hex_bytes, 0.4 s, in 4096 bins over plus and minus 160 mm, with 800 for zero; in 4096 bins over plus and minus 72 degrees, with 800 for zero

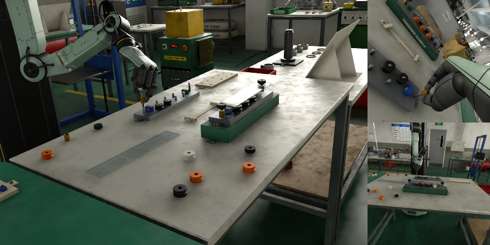R -159 358 1155, -13 95 -28, 79 -7 -61, 1, tips 19 42 148, 22 71 149, 8 54 76, -14 51 68. Base. Camera 435, -2 37 93, 100 6 0

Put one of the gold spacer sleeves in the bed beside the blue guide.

8097FB820800800800FFF800800800800800800800800800800800800800800800
